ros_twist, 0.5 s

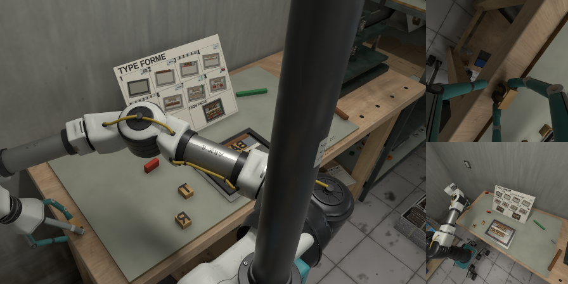R 517 125 18, 3 -50 -86, 4 -86 50, 42, tips 0 -27 200, 24 13 200, -24 13 200. Base. Camera -117 242 854, 53 -52 -67, -66 -75 5

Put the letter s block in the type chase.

twist: {linear: {x: -0.001, y: -0.003, z: 0.061}, angular: {x: 0.07, y: 0.00, z: 0.00}}
gripper: {position: 0.027}
thumb: {thumb_x: 0.000, thumb_y: 0.000, thumb_z: 0.000}
index: {index_x: -0.002, index_y: 0.000, index_z: 0.000}
middle: {middle_x: 0.002, middle_y: 0.000, middle_z: 0.000}
cmd_vel: {linear: {x: 0.000, y: 0.000}, angular: {z: 0.000}}
